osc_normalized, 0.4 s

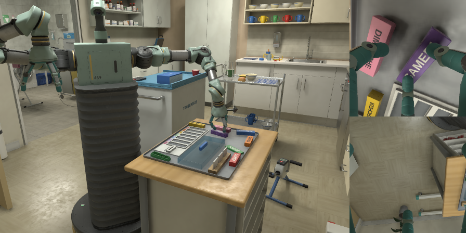R 374 -253 392, 0 0 -100, 0 100 0, 142, tips 0 -82 147, 71 41 147, -71 41 147. L 235 624 48, -10 23 -97, 99 -8 -12, 56, tips 0 36 146, 32 -18 147, -31 -18 147. Base. Camera 1453 -160 584, -88 35 -31, 37 93 0

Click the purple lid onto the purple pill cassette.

[-0.004, -0.016, -0.002, 0.000, 0.000, 0.000, -1.00, 0.000, 0.000, 0.000, 0.000, 0.000, 0.000, 0.000, 0.000, 0.000, -0.002, -0.013, -0.081, 0.005, 0.000, -0.004, 0.20, 0.000, 0.000, 0.000, 0.000, 0.000, 0.000, 0.000, 0.000, 0.000, 0.000, 0.000, 0.000]
